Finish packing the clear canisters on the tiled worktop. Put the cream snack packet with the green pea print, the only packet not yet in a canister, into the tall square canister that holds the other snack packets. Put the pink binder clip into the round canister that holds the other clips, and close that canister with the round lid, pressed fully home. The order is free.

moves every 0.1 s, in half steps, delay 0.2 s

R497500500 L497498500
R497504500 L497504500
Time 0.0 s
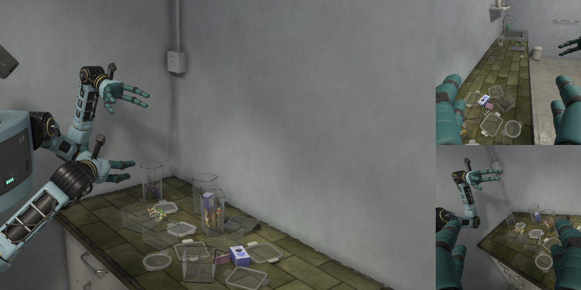C518 R429614568516515597591536479112t519434631i519566631m481566631r481434631e364651485 L427601668567529432429497429112t519566631i519434631m481434631r481566631e366656710

R497516500e500518500 L497516500e500516500
R497534497e500534500 L497534497e500534500
R497552497e499552501 L497552497e499552499
R499564499e496560502 L499564499e497564495
R497562500e497560500 L497562500e498564496
R497560500e499558501 L497560500e500562497
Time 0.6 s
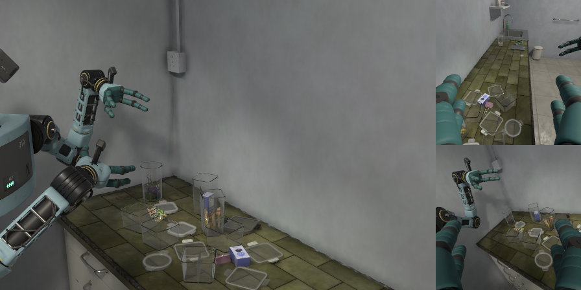C518 R428619568516515597591537479112t519434631i519566631m481566631r481434631e364655485 L427605668567529432429497429112t519566631i519434631m481434631r481566631e366660710

R496558499e500558500 L496558499e500558500
R496558499e500558500 L496558499e500558500
R499558499e500558500 L499558499e500558500
R499552499e503554500 L499550499e502552504
R499538499e507546501 L499536499e505538510
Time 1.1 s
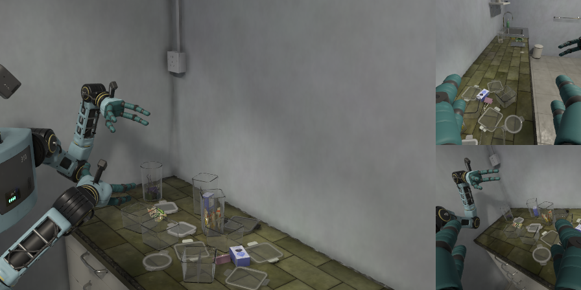C518 R428631568516515597591537479112t519434631i519566631m481566631r481434631e363667485 L427617668567529432429497429112t519566631i519434631m481434631r481566631e365673709

hold
hold
hold
L496502499
hold
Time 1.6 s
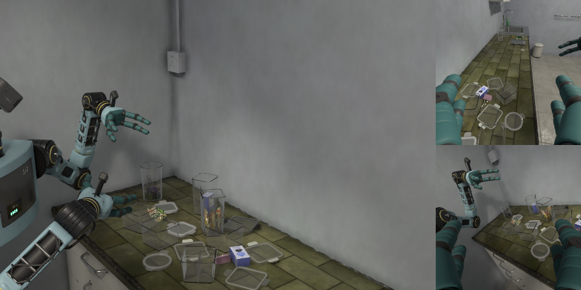C518 R429638568516515597591537479112t519434631i519566631m481566631r481434631e364674485 L427624668567529432429497429112t519566631i519434631m481434631r481566631e366679710

hold
hold
L502510515496490504500t500497501i500504502m500504502r500496502
L508524534491478510500t500491503i500514504m500514504r500486504
L514540556484464518500t500496501i500505502m500505502r500495502
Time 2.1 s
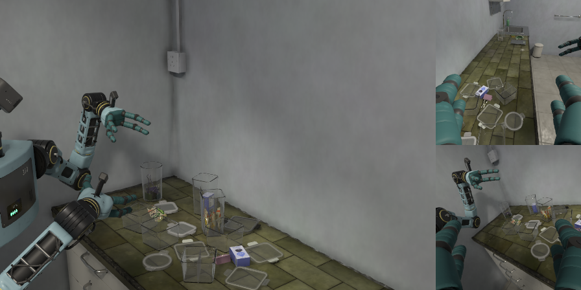C518 R429638568516515597591537479112t519434631i519566631m481566631r481434631e364675485 L427624668567529432429497429112t519566631i519434631m481434631r481566631e366680710

L518550573479454524500t500488503i500520504m500520504r500480504
L522558584477446528500t500500498i500497497m500497497r500503497
L523562591476442530500t500501498i500502497m500502497r500498497
L522562589476440530500t500503497i500493496m500493496r500507496
L520562588476440530500t500498499i500499498m500499498r500501498
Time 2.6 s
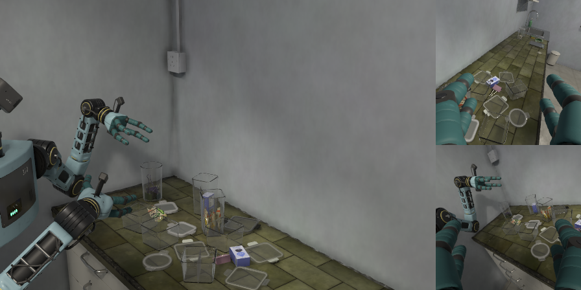C518 R428638568516515597591537479112t519434631i519566631m481566631r481434631e364675485 L431633680579531447451479415094t519557633i519446634m481446634r481554634e361685707

L516562584476440530500t500496500i500502499m500502499r500498499
L514562580475440531500t500495500
L514562574475440531500t500495500i500504500m500504500r500496500
L514562569475440531500t500490500i500505500m500505500r500495500
L512562562476440530500t500495500i500505500m500505500r500495500
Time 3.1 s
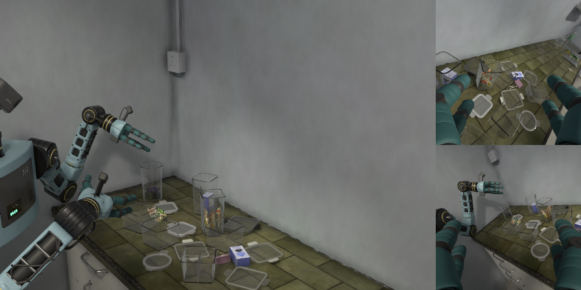C518 R429638568516515597591537479112t519434631i519566631m481566631r481434631e364675485 L435645697587542474493458410092t519554631i519446631m481446631r481554631e354689703

L507562555476438530500t500496500i500510500m500510500r500490500
L503560548476438530500t500496500i500505500m500505500r500495500
L499560540476440530500i500509500m500509500r500491500
L495560533476440530500t500496500i500505500m500505500r500495500
L489562528475440531500t500496500i500505500m500505500
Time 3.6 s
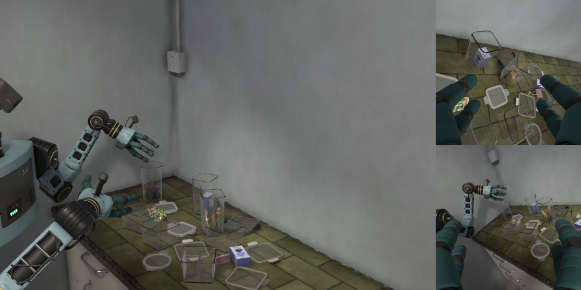C518 R429638568516515597591537479112t519434631i519566631m481566631r481434631e364675485 L438657709582557500537446424075t519546631i519454631m481454631r481546631e350689704

L481562521475440531500t500496500i500505500m500505500r500495500
L474560517473440530500t500495500i500505500m500505500r500495500e491478519
L473560516475440528500t500495500i500505500m500505500r500495500e480466528
L473560518476440530500t500495500e477450538
L480562528476442530500t500492499i500512498m500512498r500488498e484442542
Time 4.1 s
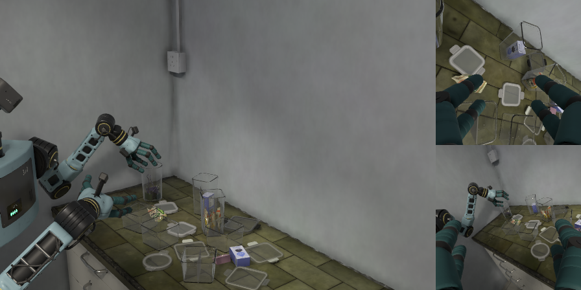C518 R429638568516515597591537479112t519434631i519566631m481566631r481434631e364675485 L436670714565574518572447456061t519540631i519462631m481462631r481538631e348686706

L486562536475442531500t500499500i500501500m500501500r500498500e497438543
L495564544475442531500r500501500e509438541
L501566550475442531500e523446534
L503570551476442530500t500501500e530458527
L503574551479446527500
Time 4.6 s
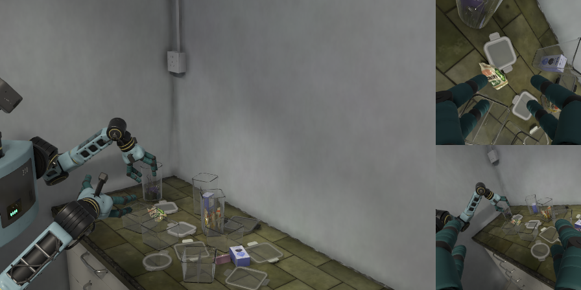C518 R428638568516515597591537479112t519434631i519566631m481566631r481434631e364675485 L433683721540588525592460497053t519535631i519466631m481466631r481534631e346676713

L502572545481456521500
L502566537487468515500
L500546524492480509500
hold
hold
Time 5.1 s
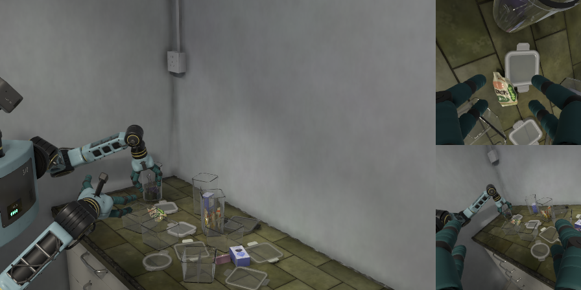C518 R429638568516515597591537479112t519434631i519566631m481566631r481434631e364675485 L434697730517596521592477530055t519536631i519465631m481465631r481535631e351670717

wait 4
L497498497
L497496497
hold
hold
hold
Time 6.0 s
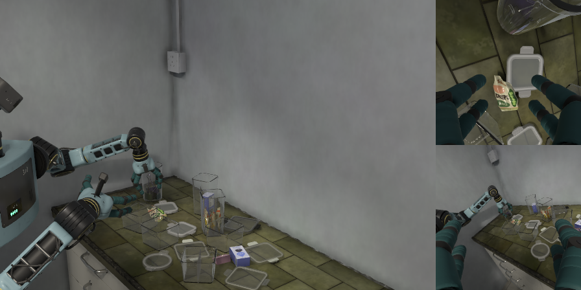C518 R429638568516515597591537479112t519434631i519566631m481566631r481434631e364675485 L434699731516597520592478533055t519536631i519465631m481465631r481535631e351670717

hold
L501520499t500497500i500504500m500504500r500496500
L504542498t500494499i500510499m500510499r500490499
L507566498t500497500i500504500m500504500r500496500
L507580498t500501500i500499500m500499500r500501500
L504584498t500502500
L501578499
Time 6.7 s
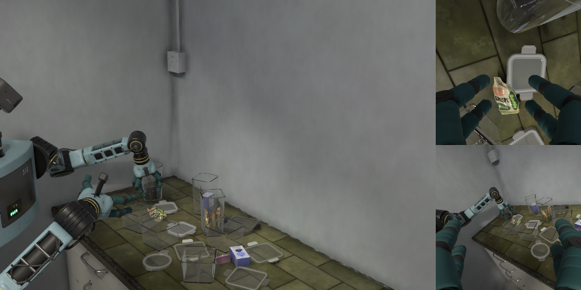C518 R429638568516515597591537479112t519434631i519566631m481566631r481434631e364675485 L435704731515597520592478533045t519532631i519471631m481471631r481529631e351671717

L500562497i500498500m500498500
L499544499
L499526499
hold
hold
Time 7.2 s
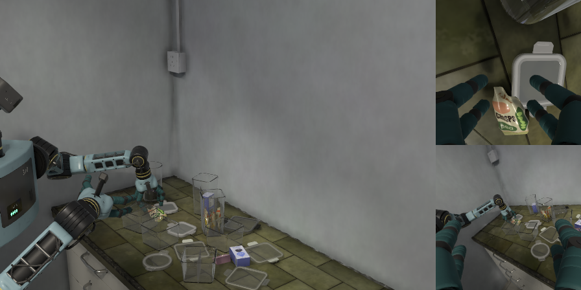C518 R429638568516516597591537479112t519434631i519566631m481566631r481434631e364675485 L436718731515597520592478533050t519534631i519467631m481467631r481533631e350673715

hold
hold
Lt500495500i500505500m500505500r500495500
hold
Li500505500m500505500r500495500
Lt500495500i500505500m500505500r500495500
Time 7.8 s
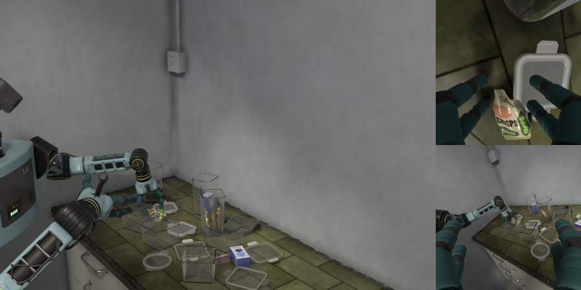C518 R429638568516515597591537479112t519434631i519566631m481566631r481434631e364675485 L436720731516597520592478533049t519533631i519467631m481467631r481533631e350674715

Li500505500m500505500r500495500
Lt500496500i500505500m500505500r500495500
Lt500496500i500505500m500505500r500495500
Lt500496500i500505500m500505500r500495500
Lt500496500i500505500m500505500r500495500
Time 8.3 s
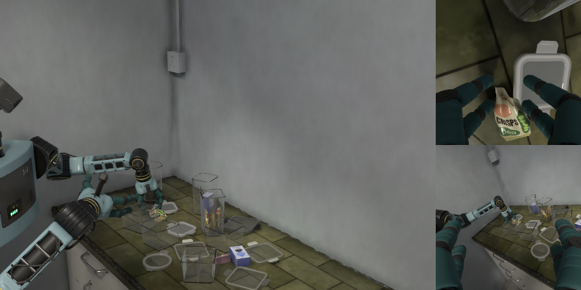C518 R429638568516515597591537479112t519434631i519566631m481566631r481434631e364675485 L436720731516597520592478533034t519525631i519475631m481475631r481525631e350674715

Lt500496500i500505500m500505500r500495500
Lt500496500i500505500m500505500r500495500
Lt500496500i500505500m500506500r500495500
Lt500496500i500505500m500506500r500495500
Lt500496501i500505500m500506500r500494500
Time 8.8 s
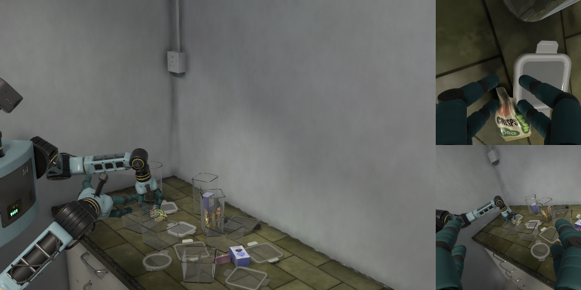C518 R429638568516515597591537479112t519434631i519566631m481566631r481434631e364675485 L436720731516597520592478533021t519519631i519482631m481481631r481519631e350674715

Lt500496501i500505500m500506500r500494500
Lt500495500i500505500m500506500r500494500
Lt500494500i500505500m500506500r500494500
Lt500494499i500505500m500507499r500494499
Lt500494500i500505500m500507499r500493499
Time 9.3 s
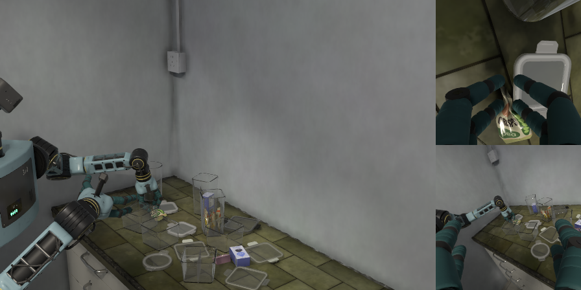C518 R429638568516515597591537479112t519434631i519566631m481566631r481434631e364675485 L436720731516597520592478533008t519513632i519489631m481488632r481513632e350674715

Lt500495500i500505500m500507499r500493499
Lt500495500i500505500m500507499r500493499
Lt500494500i500506500m500503499r500497499
Lt500497498i500504498m500506497r500494497
Lt500492496i500512494m500514494r500487494
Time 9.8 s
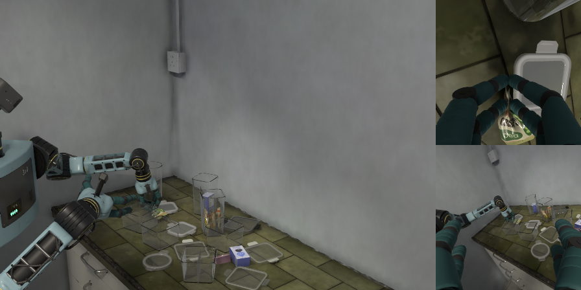C518 R428638568516515597591537479112t519434631i519566631m481566631r481434631e364675485 L436720731516597520592478533000t519506632i519493632m481491633r481509633e350674715

Lt500488493i500519489m500521490r500480490
Lt500485492i500523487m500526487r500475487
hold
Lt500485493
hold
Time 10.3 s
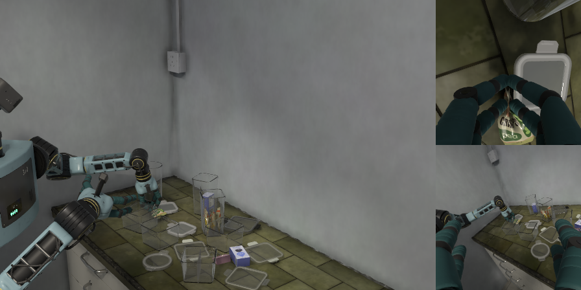C518 R429638568516515597591537479112t519434631i519566631m481566631r481434631e364675485 L436720731516597520592478533000t519505631i519494632m481492633r481509632e350674715

hold
hold
hold
hold
hold
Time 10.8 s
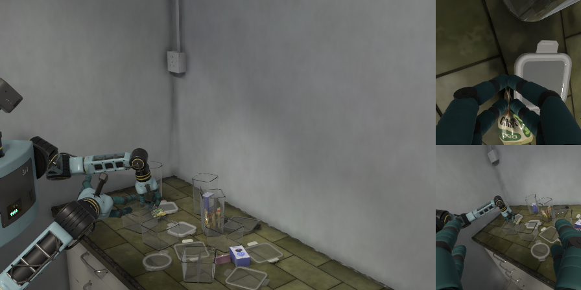C518 R429638568516515597591537479112t519434631i519566631m481566631r481434631e364675485 L436720731516597520592478533000t519504631i519494632m481492633r481510633e350674715

hold
hold
hold
hold
hold
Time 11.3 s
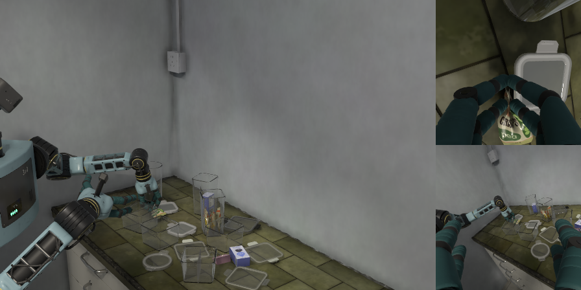C518 R429638568516515597591537479112t519434631i519566631m481566631r481434631e364675485 L436720731516597520592478533000t519504631i519494632m481492633r481510633e350674715

hold
hold
hold
hold
hold
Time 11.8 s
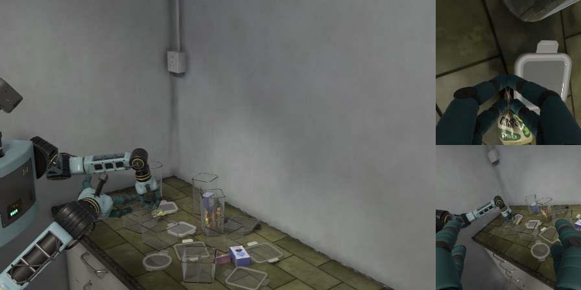C518 R429638568516515597591537479112t519434631i519566631m481566631r481434631e364675485 L436720731516597520592478533000t519504631i519494632m481492633r481510633e350674715

hold
hold
hold
hold
hold
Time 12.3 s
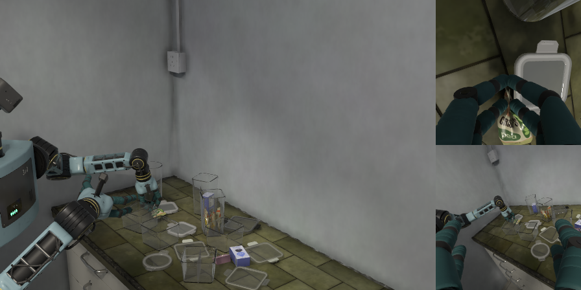C518 R429638568516515597591537479112t519434631i519566631m481566631r481434631e364675485 L436720731516597520592478533000t519504631i519494632m481492633r481510633e350674715

hold
hold
hold
hold
hold
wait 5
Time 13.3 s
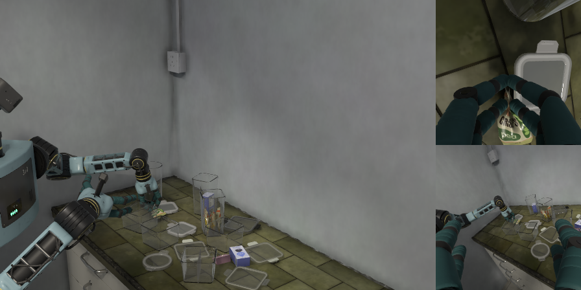C518 R429638568516515597591537479112t519434631i519566631m481566631r481434631e364675485 L436720731516597520592478533000t519504631i519494632m481492633r481509633e350674715

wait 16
L499496499
L499480499
L499458499
L499434499501502496500
L501414499505506491500
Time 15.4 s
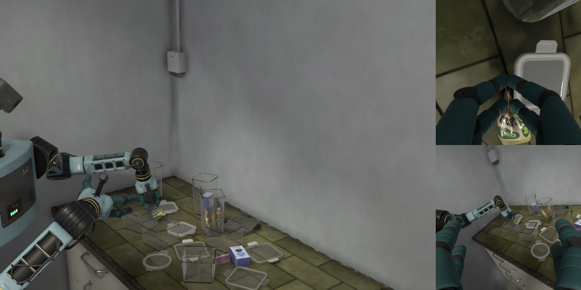C518 R429638568516515597591537479112t519434631i519566631m481566631r481434631e364675485 L436719731516597520592478533000t519504631i519494632m481492633r481509632e350673715

L506400500508514483500
L510396501510520477500
L513404501513522474500
L514418502511520475500
L509444502
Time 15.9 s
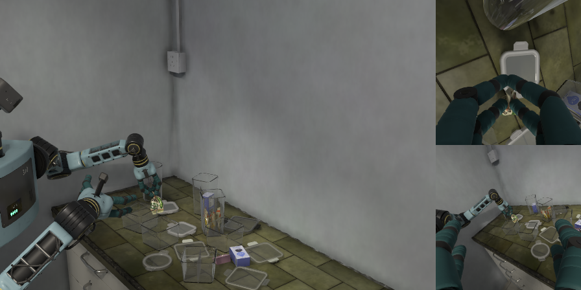C518 R429638568516515598591537479112t519434631i519566631m481566631r481434631e364675485 L437702731526594522591468526000t519504631i519494632m481492633r481509633e349672716

hold
hold
hold
L499498499501500499500
hold
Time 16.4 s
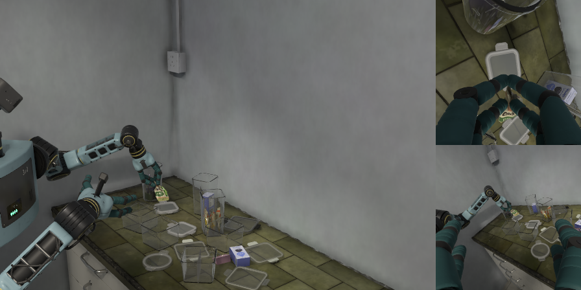C518 R429638568516515597591537479112t519434631i519566631m481566631r481434631e364675485 L439693732536590524590460518000t519504631i519494632m481492633r481510633e347673715

hold
hold
hold
hold
hold
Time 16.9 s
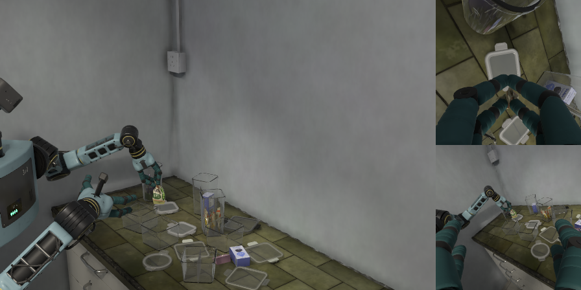C518 R429638568516515597591537479112t519434631i519566631m481566631r481434631e364675485 L439693732536590524589459518000t519504631i519494632m481492633r481510633e347673715

hold
hold
hold
hold
hold
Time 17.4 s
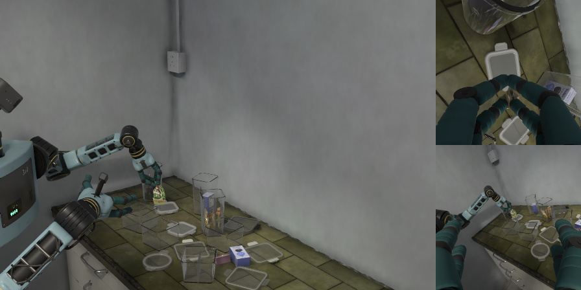C518 R429638568516515597591537479112t519434631i519566631m481566631r481434631e364675485 L439693732536590524589459518000t519504631i519494632m481492633r481510633e347673715

L504476496503506500500
L511452491508514500500
L525424484515526498500
L537408477524536497500
L551400467528546496500
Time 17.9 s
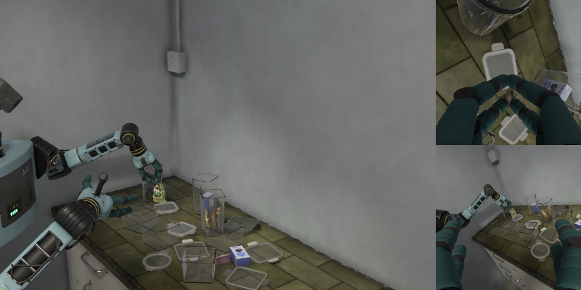C518 R429638568516515597591537479112t519434631i519566631m481566631r481434631e364675485 L440689731537589525590459513000t519504631i519494632m481492633r481510633e348672716

L561402458532552494500m500525486
L571412451534554495500
L578420443537556495500
L584432439537556495500
L590440436535556494500
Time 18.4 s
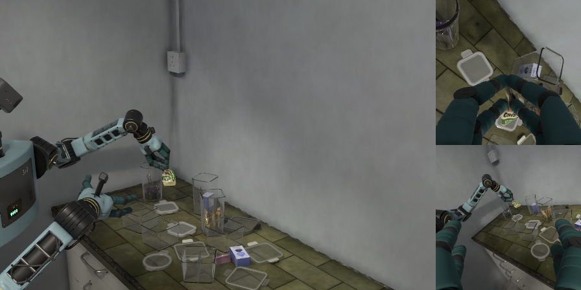C518 R429638568516515597591537479112t519434631i519566631m481566631r481434631e364675485 L452671724548583529588458477000t519504631i519494632m481492633r481509633e356662720

L593452433535556494500
L594462431535558494500
L597468428535558494500
L597474428535558494500
L599480428535558494500
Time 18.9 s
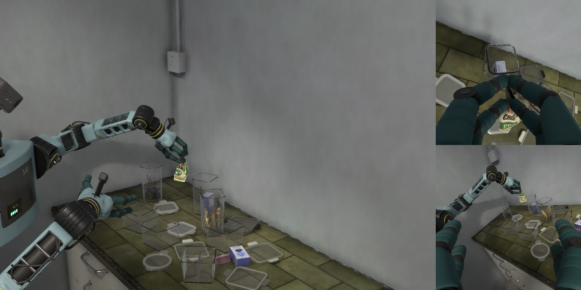C518 R429638568516515597591537479112t519434631i519566631m481566631r481434631e364675485 L470661711560575528570467437000t519504631i519494632m481492633r481509633e367646723

L599488428535556494500e564418471
L601496426532556494500
L598504427532554494500
L587508433527548494500
L571510445521538495500
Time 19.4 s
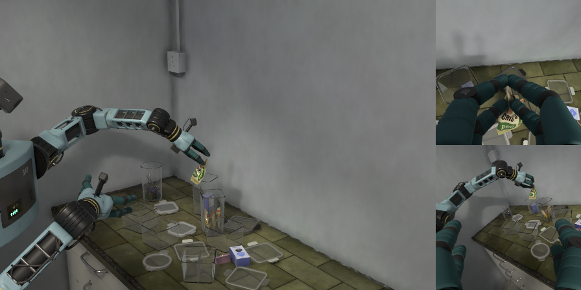C518 R429638568516515597591537479112t519434631i519566631m481566631r481434631e364675485 L489659697571568520540484410000t519504631i519494632m481492633r481509633e379628718

L546508463514526496500
hold
hold
hold
hold
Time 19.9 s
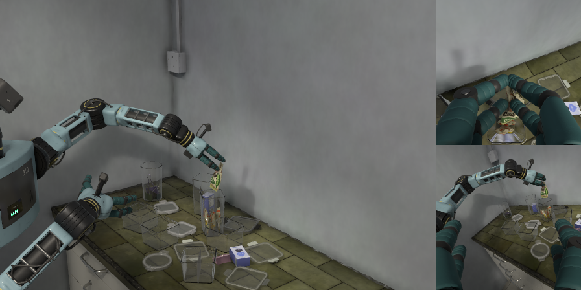C518 R429638568516515597591537479112t519434631i519566631m481566631r481434631e364675485 L501660689576564512520495402000t519504631i519494632m481492633r481510633e388621712

hold
hold
hold
hold
L496498502
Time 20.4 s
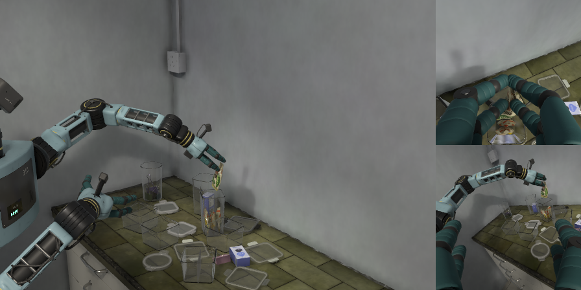C518 R429638568516515597591537479112t519434631i519566631m481566631r481434631e364675485 L501660689576564512520495402000t519504631i519494632m481492633r481510633e389621712

hold
hold
hold
hold
hold
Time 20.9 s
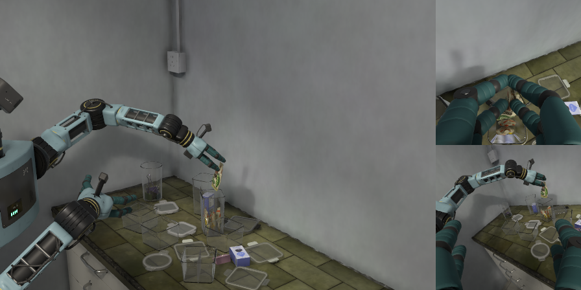C518 R429638568516515597591537479112t519434631i519566631m481566631r481434631e364675485 L501660689576564512520494402000t519504631i519494632m481492633r481510633e388621712

hold
hold
hold
hold
hold
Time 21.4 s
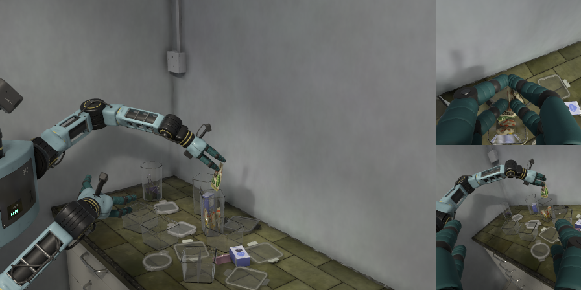C518 R429638568516515597591537479112t519434631i519566631m481566631r481434631e364675485 L501660689576564512520494402000t519504631i519494632m481492633r481510633e388621712

hold
hold
hold
hold
hold
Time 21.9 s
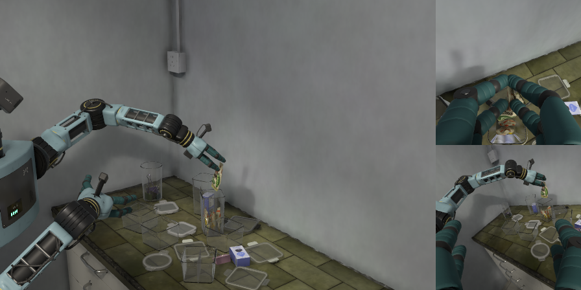C518 R429638568516515597591537479112t519434631i519566631m481566631r481434631e364675485 L501660689576564512520494402000t519504631i519494632m481492633r481510633e388621712

hold
L499512499500506500500
L500526500500512500500
L499546501500518500500
L500560503500520500500
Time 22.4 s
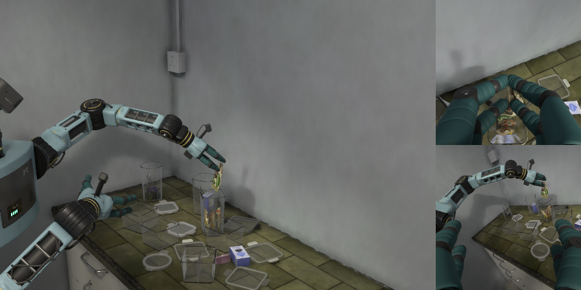C518 R429638568516515597591537479112t519434631i519566631m481566631r481434631e364675485 L501661689576564511519495402000t519504631i519494632m481492633r481510633e388621712

L499570501
L499574501500510497500
L497568500
L496562499
L496550499500502500500
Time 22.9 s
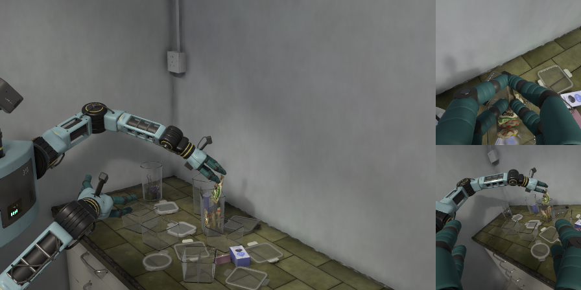C518 R429638568516515597591537479112t519434631i519566631m481566631r481434631e364675485 L501674689577564503509495401000t519504631i519494632m481492633r481510633e388625713

L496544499
L497534497
L497528497
hold
hold
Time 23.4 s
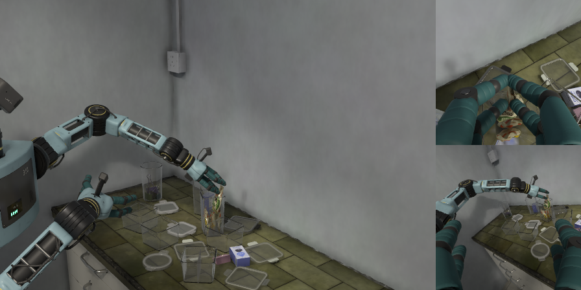C518 R429638568516515597591537479112t519434631i519566631m481566631r481434631e364675485 L501683689577564503508495400000t519504631i519494632m481492633r481510633e390627713

hold
hold
hold
hold
hold
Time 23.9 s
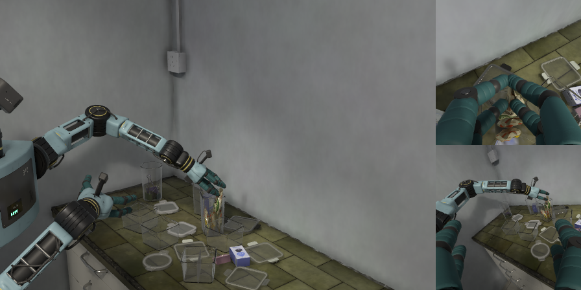C518 R429638568516515597591537479112t519434631i519566631m481566631r481434631e364675485 L501685689577564502508495400000t519504631i519494632m481492633r481510633e390627713

hold
hold
hold
Lt500487493i500522488m500524487r500475487
L497496500t500492495i500514492m500517491r500482491
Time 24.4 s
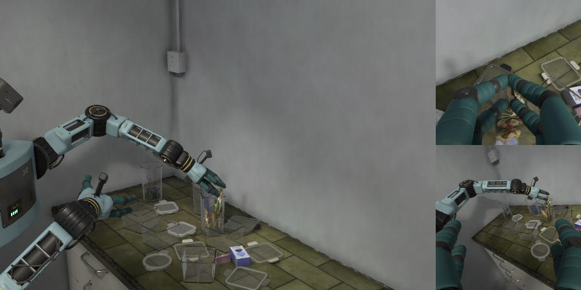C518 R429638568516515597591537479112t519434631i519566631m481566631r481434631e364675485 L501685689577564502508494400000t519504631i519494632m481492633r481510633e390627713

L497494500t500509499i500494498m500496497r500502497
Lt500516500i500485499m500487498r500511498
L497494500t500515500i500485500m500485498r500514499
L497494500
Lt500504500m500495500r500505500
